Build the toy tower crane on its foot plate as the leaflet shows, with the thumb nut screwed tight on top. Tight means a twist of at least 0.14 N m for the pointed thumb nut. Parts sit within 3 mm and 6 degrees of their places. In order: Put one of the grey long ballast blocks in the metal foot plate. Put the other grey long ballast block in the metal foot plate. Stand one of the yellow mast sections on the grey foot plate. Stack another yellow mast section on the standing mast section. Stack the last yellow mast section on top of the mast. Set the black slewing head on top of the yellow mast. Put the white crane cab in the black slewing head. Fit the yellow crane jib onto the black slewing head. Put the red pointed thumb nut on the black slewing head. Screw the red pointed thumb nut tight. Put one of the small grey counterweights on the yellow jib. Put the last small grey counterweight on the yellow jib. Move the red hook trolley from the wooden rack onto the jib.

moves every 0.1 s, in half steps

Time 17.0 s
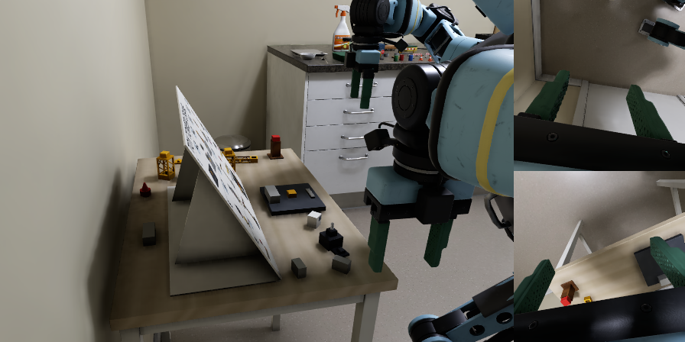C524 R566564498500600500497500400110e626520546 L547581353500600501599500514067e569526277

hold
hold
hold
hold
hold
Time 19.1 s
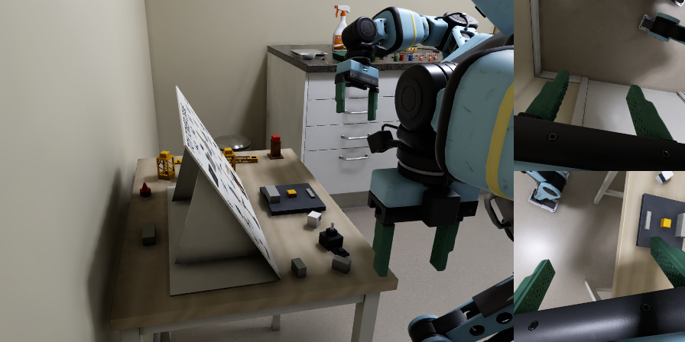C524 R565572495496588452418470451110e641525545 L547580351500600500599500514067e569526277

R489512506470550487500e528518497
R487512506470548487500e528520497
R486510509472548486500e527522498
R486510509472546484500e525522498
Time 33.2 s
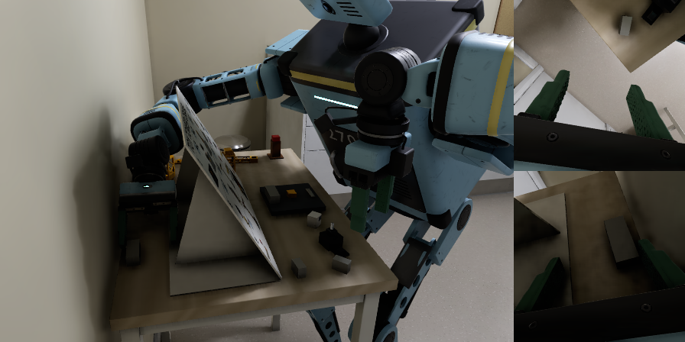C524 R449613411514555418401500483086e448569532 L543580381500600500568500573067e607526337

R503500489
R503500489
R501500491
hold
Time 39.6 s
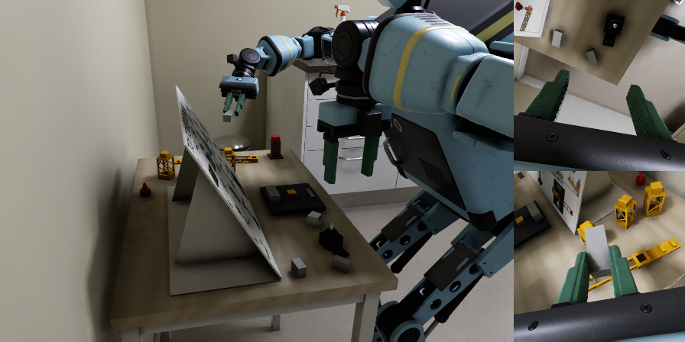C524 R482579531480554418403499524023e559539616 L539571403499600500592501540067e578530337

R500448500e500452500 L500448500e487496504
R500452500e500454500 L500452500e489490506
R500454500e500456500 L500456500e492488507
R500456500e500456500 L500456500e490490508
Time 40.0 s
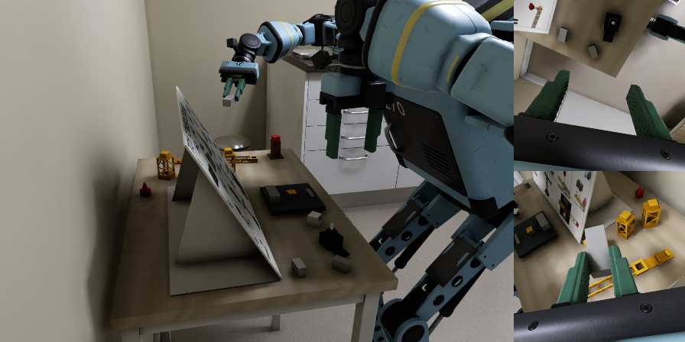C524 R482570531480554418403499524023e559528616 L539561403499600500592501540067e575528338

R500464500e497464499 L500464500e490496509
R500480500e497470499 L500478500499500498500e492504509
R498494501499500498500e496482499 L500494500e492514509
R500504500
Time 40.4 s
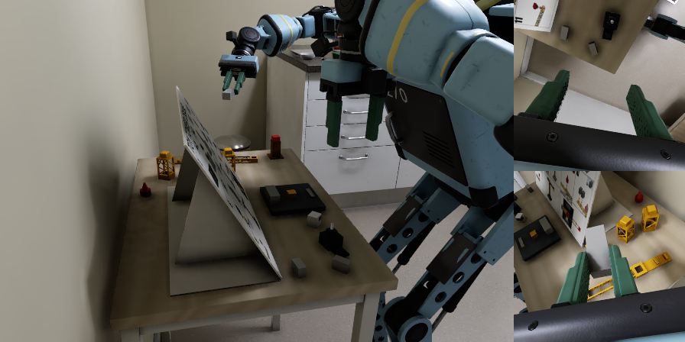C524 R482565531480554418403500524023e558522616 L539557403500600500592500540067e574529340

hold
hold
hold
R481510487
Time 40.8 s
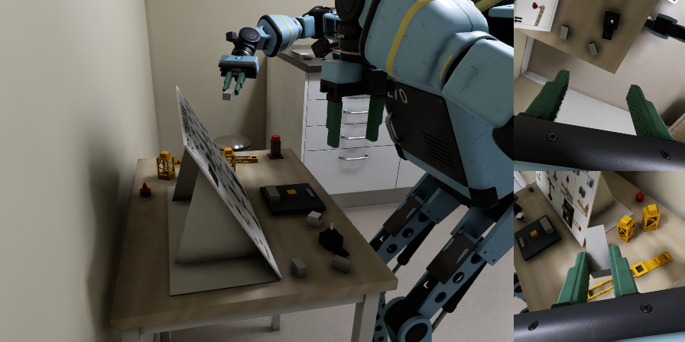C524 R482565531480554418403500524023e558522616 L539557403500600500592500540067e574530340

R467526471
R476542445500496500500 L498500501
R495550422501490502500
R514550407501486502500
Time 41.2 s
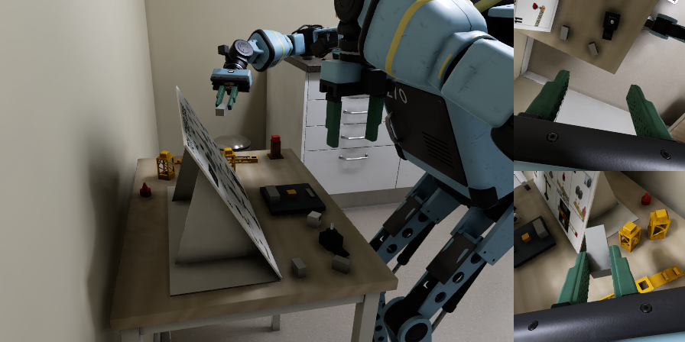C524 R478575517484554417402500518023e549537611 L539557403500600500592500540067e574530340

R526548405500486500500
R535544407500486500500
R541540408500484500500e463546464
R552534409500484500500
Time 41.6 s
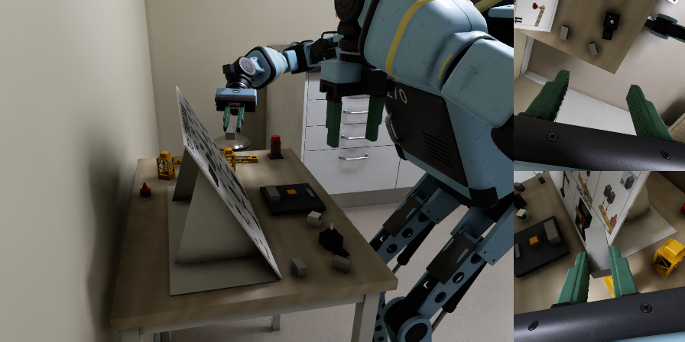C524 R486584497494554416400500507023e540550603 L539557403500600500592500540067e574530340

R562524412500484500500
R574510419500484500500
R584500428500484500500
R590488441500486500500
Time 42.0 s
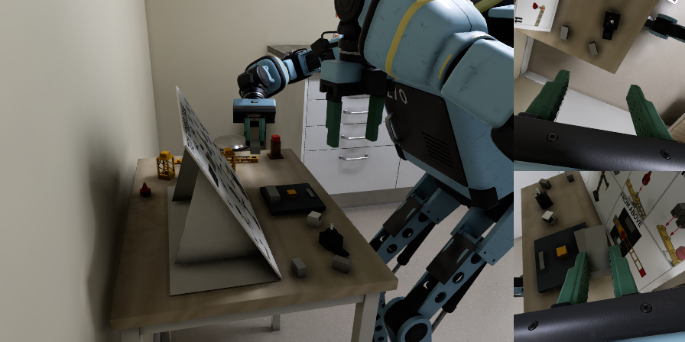C524 R500586482503554416400499496023e535557597 L539557403500600500592500540067e573530340

R594480448500484500500
R598480453500484500500
R599490457500484500500
R594516465500486500500
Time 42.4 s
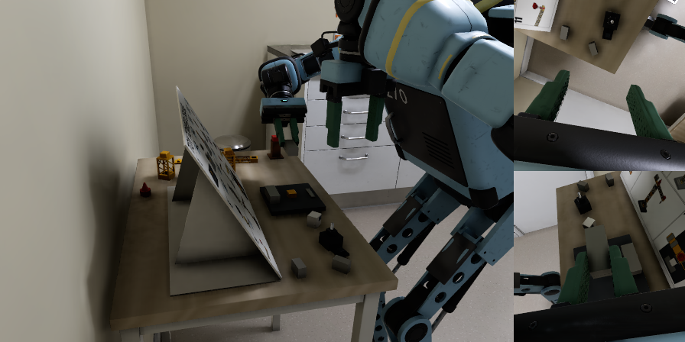C524 R521583471512555417401499485023e532561592 L539557403500600500592500540067e573530340

R584546473499488498500
R558576483e520536489
R530592494
R511582501
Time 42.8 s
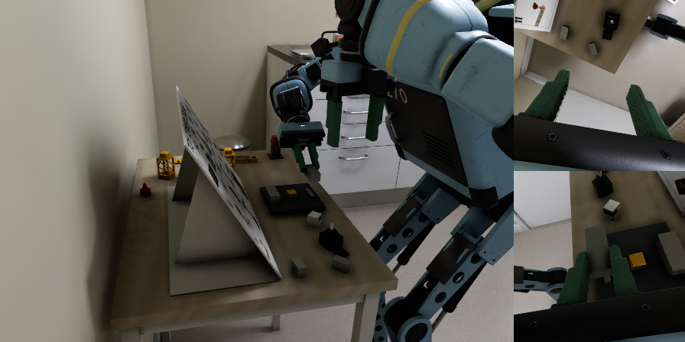C524 R534599467517554418402500480023e536569589 L539557403500600500592500540067e574529340

R503562501
R501534502503498501500
hold
hold
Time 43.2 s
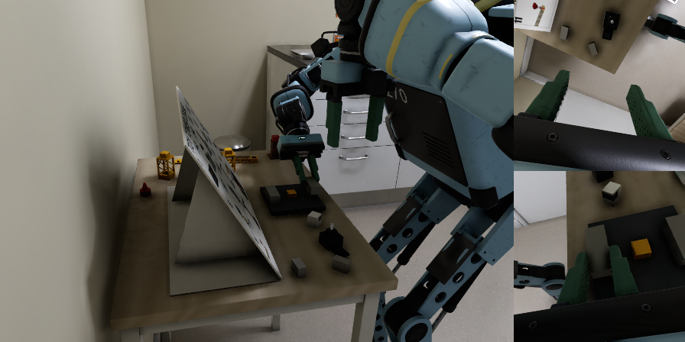C524 R534605467517555418402499479023e538572589 L539557403500600500592500540067e574529340

hold
hold
hold
R497500499
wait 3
R500500500500502500500
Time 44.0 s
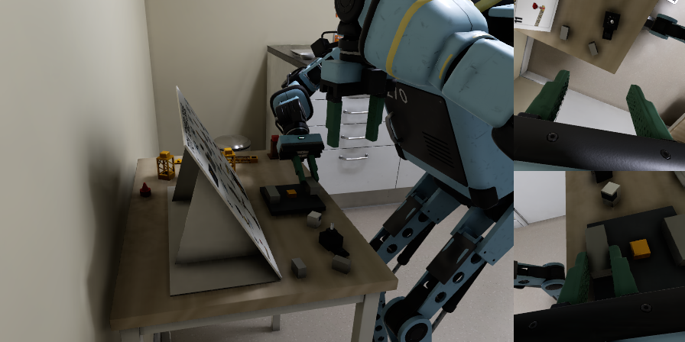C524 R534605467517555418402499479023e538572589 L539557403500600500592500540067e574529340

R499502498
R499506496
R499508498
R500510500
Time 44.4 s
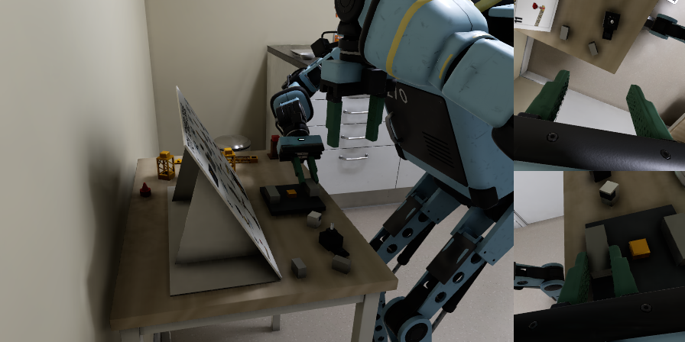C524 R534607467516555418402499480023e538573588 L539557403500600500592500540067e574529340

R500510500
R500510500
R500510500
R500512500
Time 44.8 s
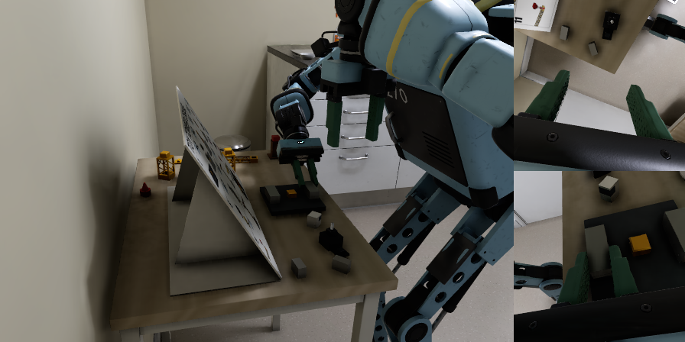C524 R534609467517555418402500480023e538573588 L539557403500600500592500540067e574529340

R500510500
R500510500
hold
hold
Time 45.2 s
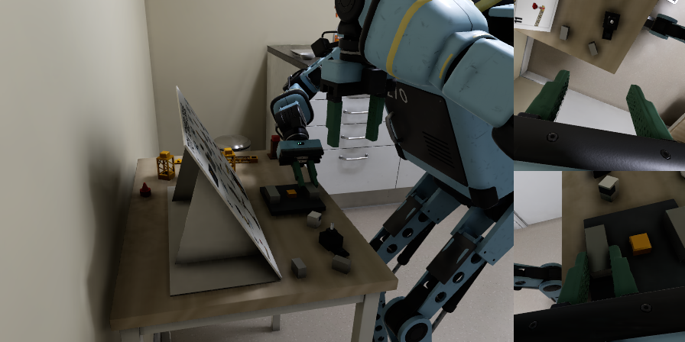C524 R534609467517554417402500480023e539573588 L539557403500600500592500540067e574529340

R500504500503500501512
R500500500
hold
R498494501
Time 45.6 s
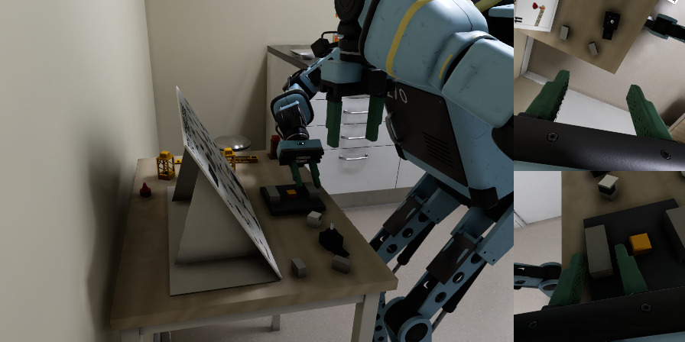C524 R534609467516555418402499480035e539574588 L539557403500600500592500540067e574529340

R500474500
R499452503502494499531
R490440520509476501500
R480440540516458505500
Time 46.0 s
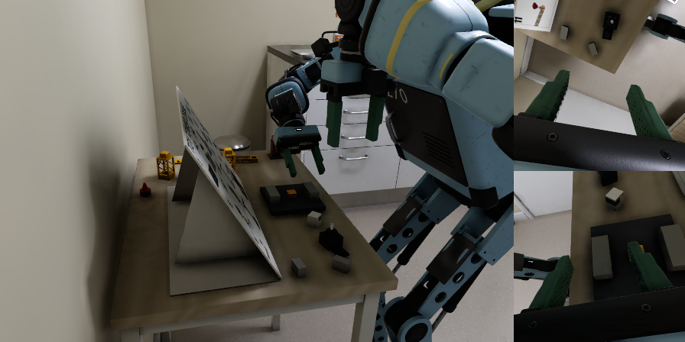C524 R532599470525559423405499469067e535569588 L539557403500600500592500540067e574529340

R466454564520446508500
R453474583520440510500
R445484594519438513500
R441488597517436513500
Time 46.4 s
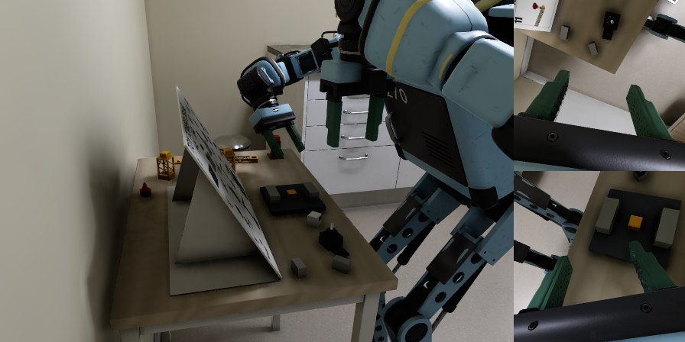C524 R524594485545570445423499436066e526559588 L539557403500600500592500540067e574529340

R439488596516438516500
R435488597514438518500
R429490591513438521500e471466482
R419492581509438522500e467468475
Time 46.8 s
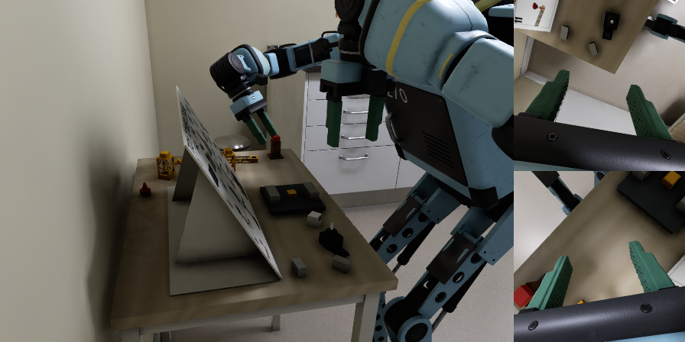C524 R508591507553582479465499406066e521552585 L539557403500600500592500540067e574529340

R409492568507438523500e464470468
R400494554506438523500e460456463
R392494536504438524500e456440456
R385496521500436525500e456434449
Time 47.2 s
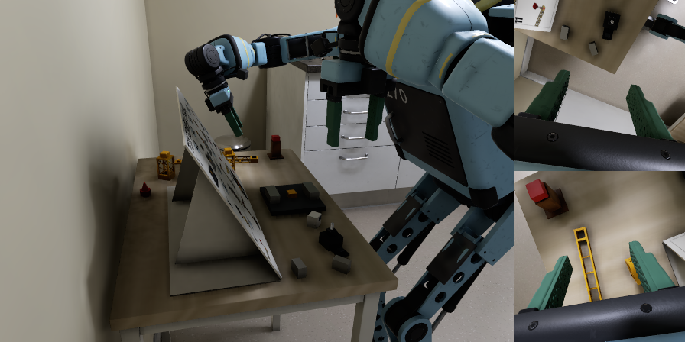C524 R489590517544590501504499400066e512543578 L539556403500600500592500540067e574529340

R386498504497438524500e460442444
R384498492495438525500e464458436
R385500483491438524500
R384500475489438523500
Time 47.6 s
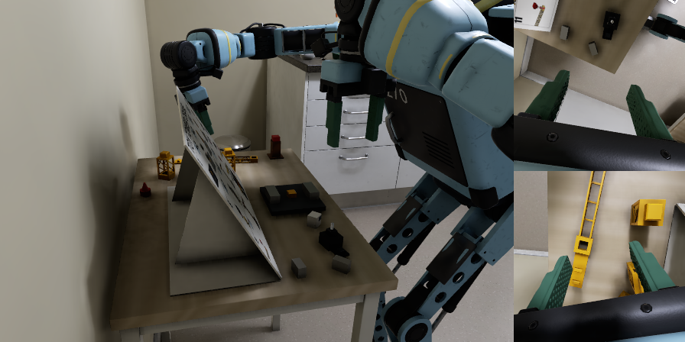C524 R462589515523596512553498415066e505534565 L539557403500600500592500540067e574529340

R389498465488438521500
R395492455485438520500
R416490437483438518500
R441490416480438517500
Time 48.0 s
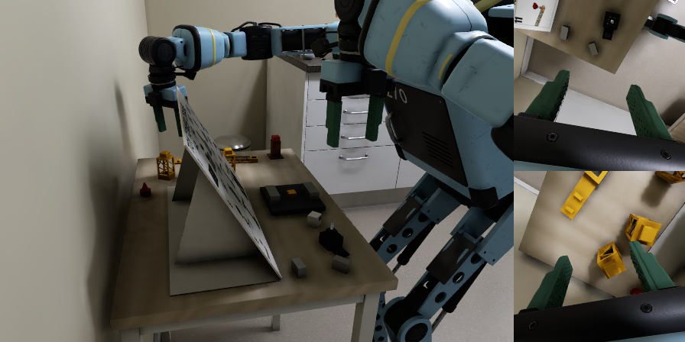C524 R444588506508599508582498443066e500532549 L539557403500600500592500540067e574529340

R468506428483450512500
R486532463488464508500
R494538489493480504500
R497520499497492503500
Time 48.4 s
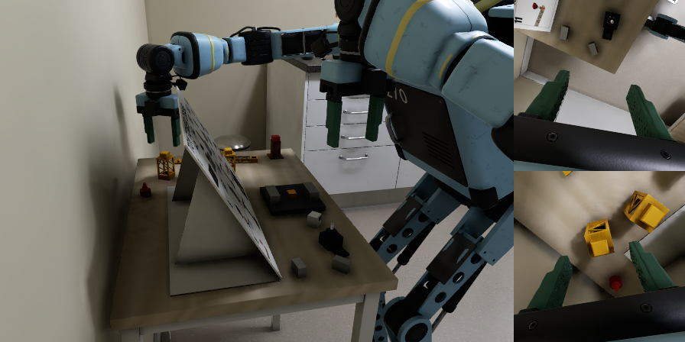C524 R439592496501600500595499468066e500535544 L539557403500600500592500540067e574530340

hold
hold
hold
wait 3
R500502500
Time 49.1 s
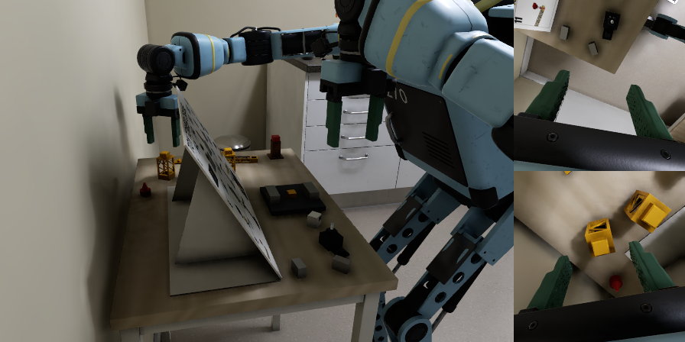C524 R439592496500600500595500468066e500535544 L539557403500600500592500540067e574529340

hold
hold
hold
R502518499
R502540499500498500500
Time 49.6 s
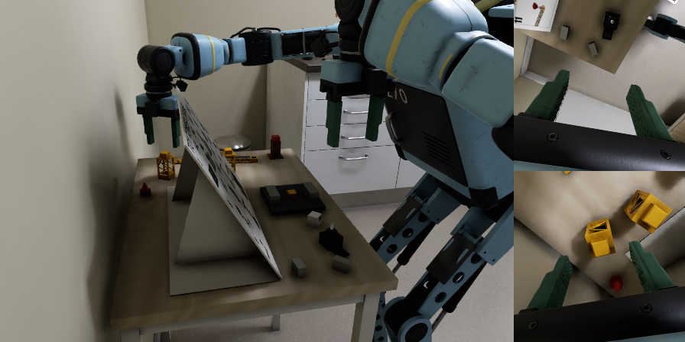C524 R439594496500600500595500468066e500536544 L539557403500600500592500540067e574529340

R501554497
R501554497500500500480
R502546499500500500500
R502534499
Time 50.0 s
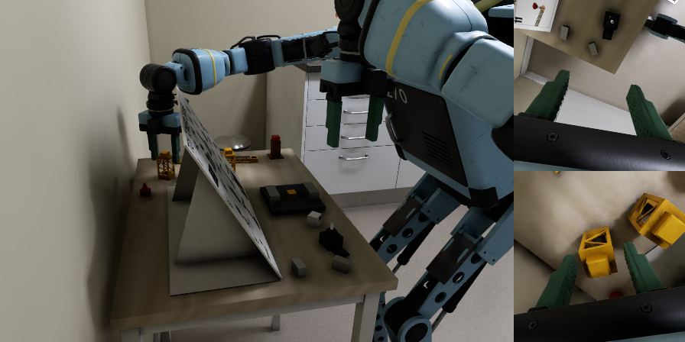C524 R440604496500600500595500469054e501542543 L539557403500600500592500540067e574530340

R499518498
hold
R500500500
R501500502500500500460
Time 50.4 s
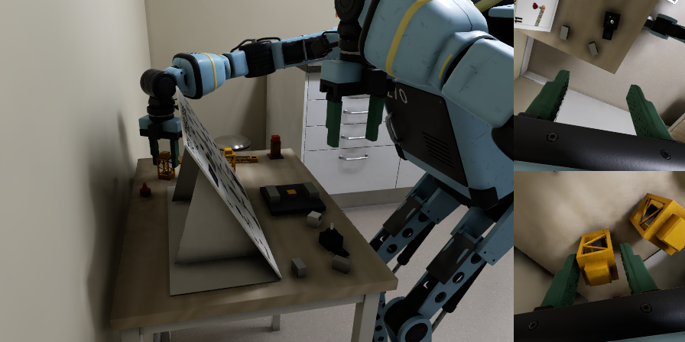C524 R440607496500600500595500469046e501543542 L539557403500600500592500540067e574529340

R501500502500500500460
R500500500500500500460
hold
hold
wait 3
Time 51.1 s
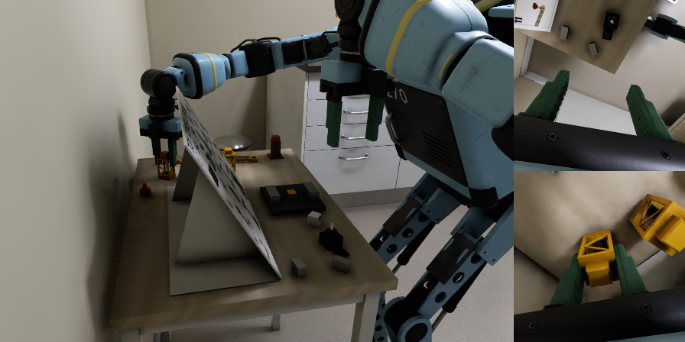C524 R440607496500600500595500469033e501543542 L539557403500600500592500540067e574529340

R500476500500498500500
R500454506500496500500
R500452534500494500500e500472540
R509468565500490500500e505478568
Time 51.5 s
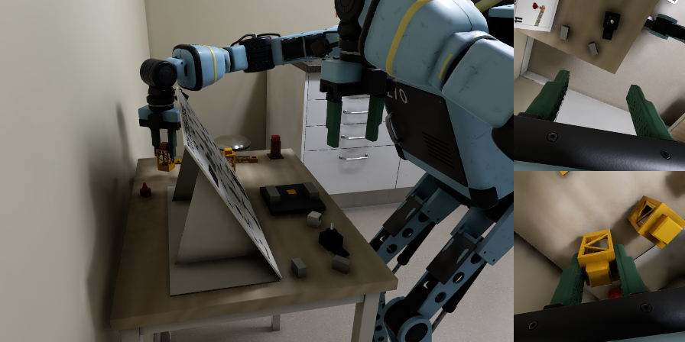C524 R440601497500600500596500471033e501539546 L539557403500600500592500540067e574529340

R532476578500488500500
R561478570500488500500
R583472553499488498500
R592462537499488498500
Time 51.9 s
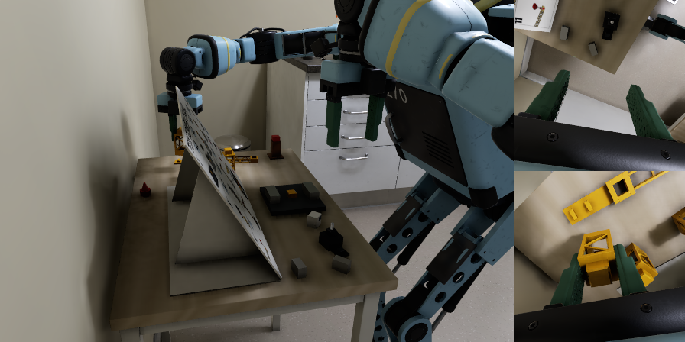C524 R451595513499600500598501480033e506537568 L539557403500600500592500540067e574529340

R594456524499488498500
R597458514501488497500e531478561
R598462497501488497500
R599470482499488498500
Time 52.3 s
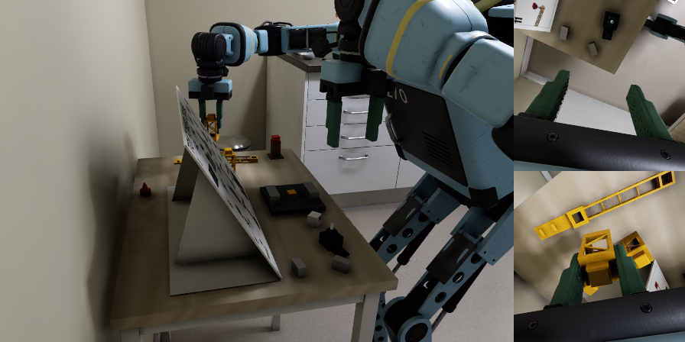C524 R469587517499600500599501488033e513533582 L539557403500600500592500540067e574530340

R596478460499488498500
R591488445501490497500
R582498429500488500500
R575506421500488500500e470504449
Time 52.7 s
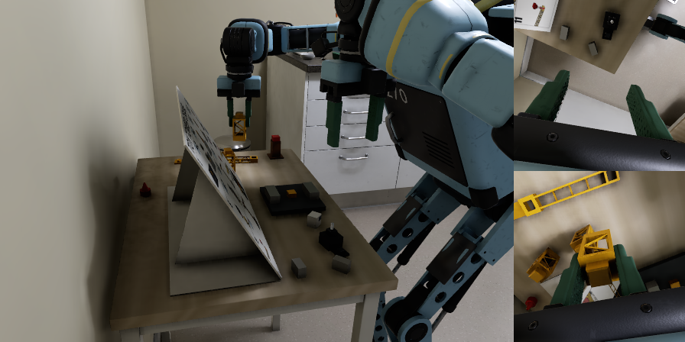C524 R492583505499600500600500498033e512534580 L539557403500600500592500540067e574530340

R567510417499488498500e466506435
R562512412499488498500e465510425
R561516410499488498500
R562514412500488500500
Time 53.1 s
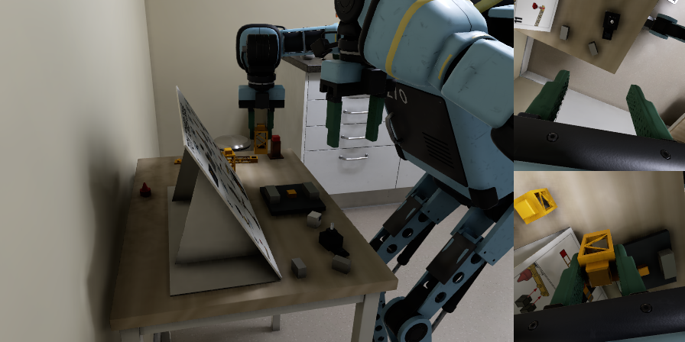C524 R505586487500600500600500507033e505536564 L539557403500600500592500540067e573530340

R562514414500488500500
R560516413498488501500
R559522415498488501500
R553532424500490500500e497518413
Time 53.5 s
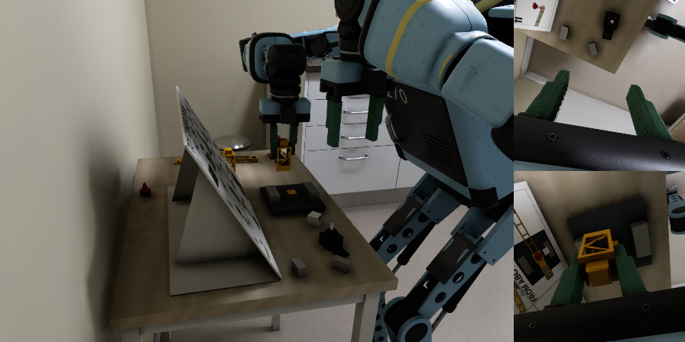C524 R518589468500600500599500516033e501540543 L539557403500600500592500540067e573530340

R533542453499492498500e502520449
R513546483497494499500
R502532499
hold
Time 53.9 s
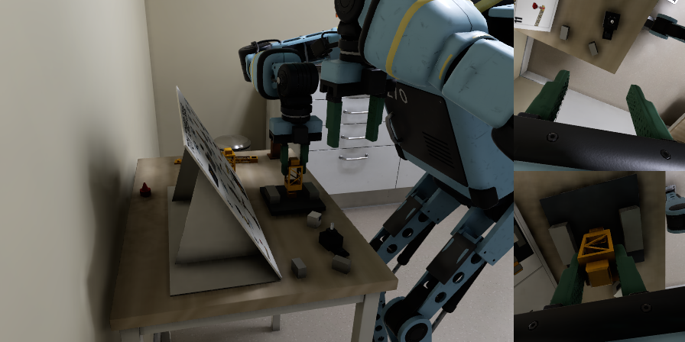C524 R523598462500600500598500520033e501544537 L539557403500600500592500540067e574530340

hold
hold
hold
hold
R499502503
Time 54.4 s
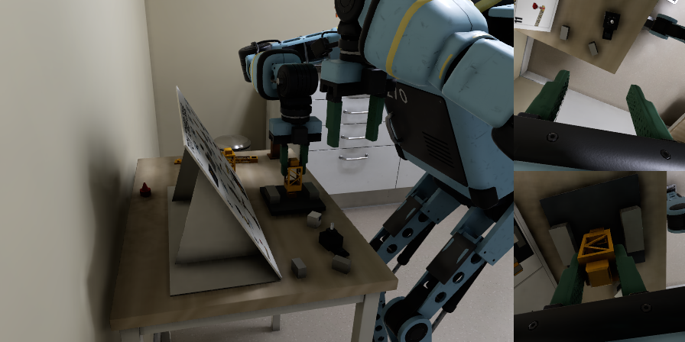C524 R523598462500600499598500520033e501544537 L539557403500600500592500540067e574529340

R497504505
R497508505
R499510503
R498512501
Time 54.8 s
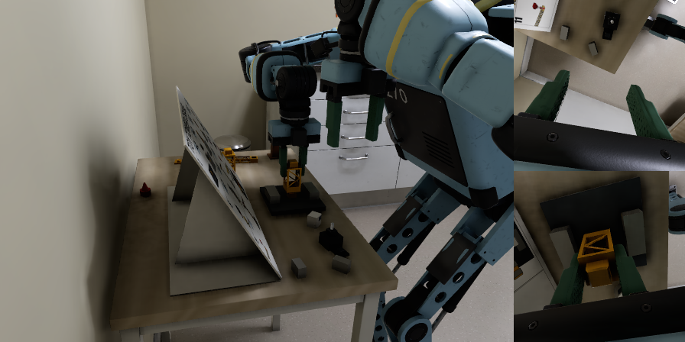C524 R522599463500600499598500520033e501545538 L539557403500600500592500540067e574529340

R500512500
R500510500
R500510500
R500510500
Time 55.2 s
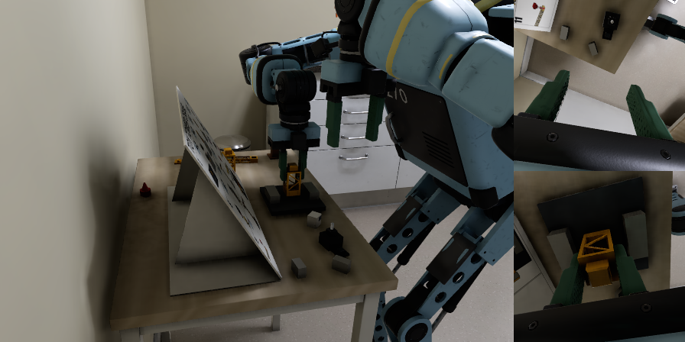C524 R522602463500600499598500520033e502546538 L539557403500600500592500540067e574529340

R500512500
R500512500
R500510500
hold
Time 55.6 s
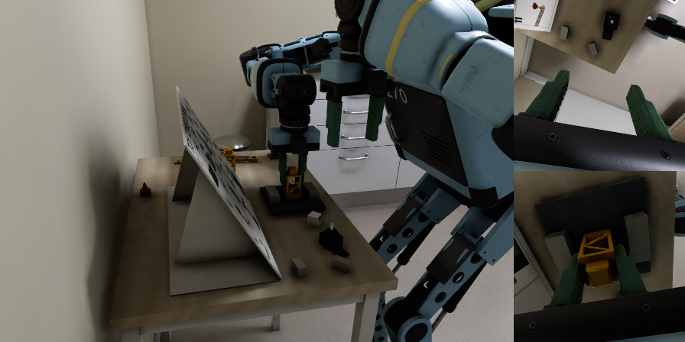C524 R522604463500600499598500520033e502548538 L539557403500600500592500540067e574529340

hold
R500502500500498500512
R500500500
R500498500500500500500
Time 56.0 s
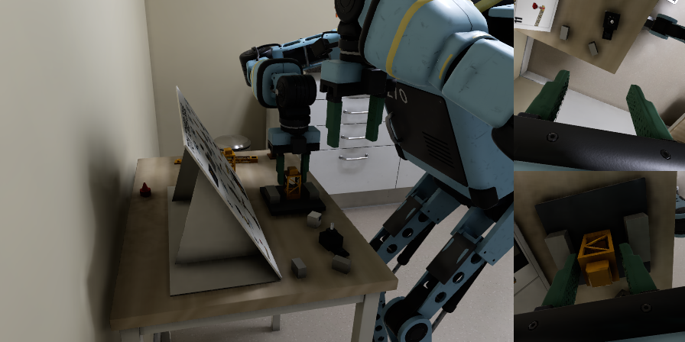C524 R522604463500600500598500521045e502547538 L539557403500600500592500540067e574530340

R499494498
R499474498
R500452500500502500500
R501436502500514500500
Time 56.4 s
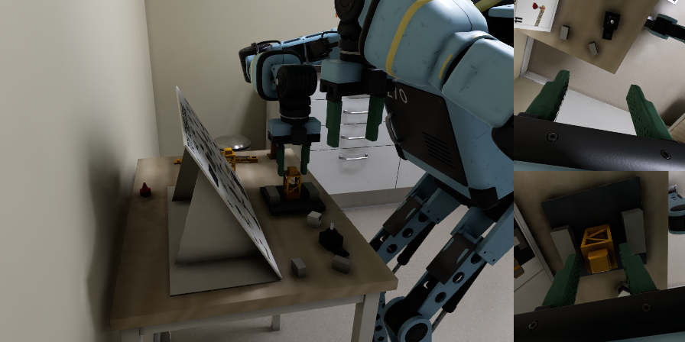C524 R522597463500600500598500519045e501545538 L539557403500600500592500540067e574529340

R497432503500528500521
R485446513500548500500e494470515
R474464523500564500500e497478528
R466484532502574499500
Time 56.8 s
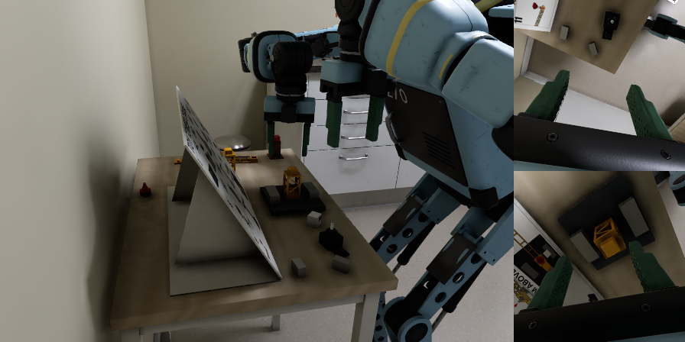C524 R518586466499600500598500480066e500539541 L539557403500600500592500540067e574529340

R462498538500574500500
R461506540500574500500
R461506540500574500500
R460504538500574500500
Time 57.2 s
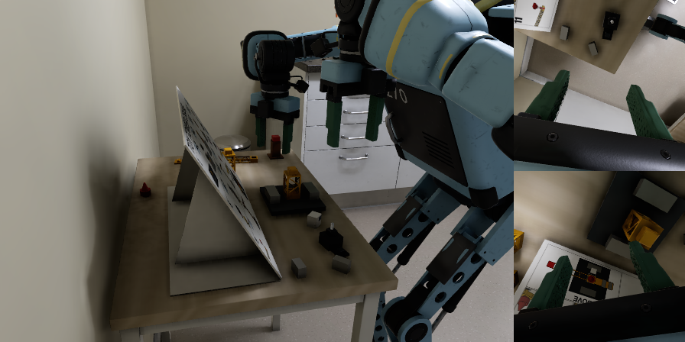C524 R510587475499600500572500431066e502540550 L539557403500600500592500540067e574529340

R460504538500574500500e508498544
R460502538500574500500
R460500538500574500500
R462500538500574500500
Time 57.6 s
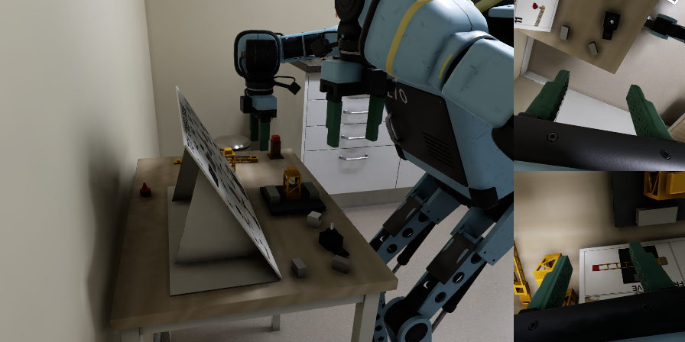C524 R502587483500600500525500403066e504541559 L539557403500600500592500540067e574530340

R460498538500574500500
R460496538500574500500
R462494538500574500500e511492532
R463494540500574500500
